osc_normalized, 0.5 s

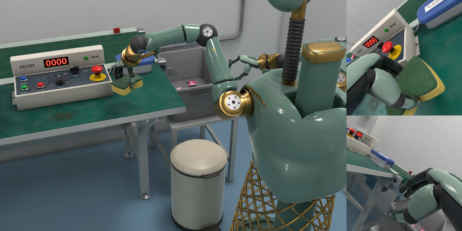R 397 24 785, 25 55 -79, 75 40 52, 34, tips 13 16 104, 18 63 105, 3 62 105. L 356 447 842, 0 -3 -100, -87 -49 1, 39, tips 12 -12 105, 18 -63 106, 4 -63 106. Camera -1013 708 1602, 80 -25 -54, -30 -95 -1

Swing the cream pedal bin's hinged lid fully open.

[-0.088, 0.051, -0.432, 0.303, -0.318, 0.232, 0.15, 0.000, 0.000, 0.000, 0.000, 0.000, 0.000, 0.000, 0.000, 0.000, -0.433, -0.024, 0.004, -0.165, 0.009, -0.084, 0.41, 0.000, 0.000, 0.000, 0.000, 0.000, 0.000, 0.000, 0.000, 0.000]
